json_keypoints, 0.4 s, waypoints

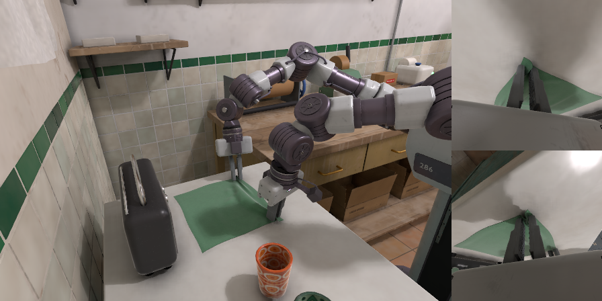R 600 -325 851, 8 34 -94, -98 22 0, 10. L 593 -126 849, 5 -17 -98, 96 29 0, 11. Camera 893 324 1303, -33 -84 -43, -92 39 -5
{"right": {"points": [590.5, -365.3, 963.5, 614.6, -328.1, 851.0, 585.4, -321.5, 850.9]}, "left": {"points": [586.4, -106.4, 967.2, 607.4, -121.8, 849.0, 577.6, -130.9, 849.0]}}

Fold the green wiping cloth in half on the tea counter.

{"right": {"points": [595.2, -366.1, 959.7, 616.8, -328.0, 847.3, 592.0, -322.4, 847.3]}, "left": {"points": [591.1, -105.2, 962.9, 606.6, -122.2, 844.7, 587.5, -128.1, 844.7]}}
